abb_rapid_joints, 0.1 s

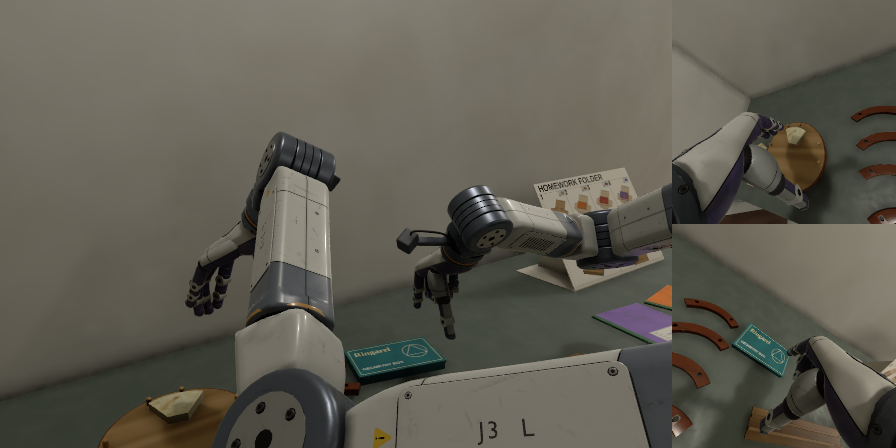R joints 43 48 -50 127 27 -115 93, 480 -264 922, 1 0 -100, 72 -70 1, 72, tips 15 -12 123, 15 106 124, 6 43 74, -10 40 66, -21 39 60. L joints 67 8 -52 84 28 -97 50, 649 5 1016, 0 0 -100, -100 0 0, 96, tips 15 12 123, 21 -106 124, 4 -106 125, -13 -107 122, -28 -104 102. Torso joints 689. Base. Camera 232 476 1296, 48 -84 -26, -87 -49 -4
T_ROB_R: MoveAbsJ [42.7,48.2,-49.7,126.8,26.7,-114.9,93.0], vmax, fine, tool0;
T_ROB_R: g_MoveTo 71.6;
T_ROB_R: Set_thumb [14.9,-12.1,123.0];
T_ROB_R: Set_index [15.0,105.8,123.6];
T_ROB_R: Set_middle [6.4,43.1,74.5];
T_ROB_R: Set_ring [-10.1,40.1,65.9];
T_ROB_R: Set_little [-21.1,39.1,59.7];
T_ROB_L: MoveAbsJ [66.6,8.3,-51.8,84.0,28.0,-96.8,49.8], vmax, fine, tool0;
T_ROB_L: g_MoveTo 96.0;
T_ROB_L: Set_thumb [15.0,12.0,123.1];
T_ROB_L: Set_index [21.1,-105.6,124.2];
T_ROB_L: Set_middle [4.0,-106.2,125.3];
T_ROB_L: Set_ring [-12.6,-106.9,121.5];
T_ROB_L: Set_little [-28.2,-104.4,102.2];
Set_torso [689.4];
Set_base [0.0,0.0,0.0];

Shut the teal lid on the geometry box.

Stop;
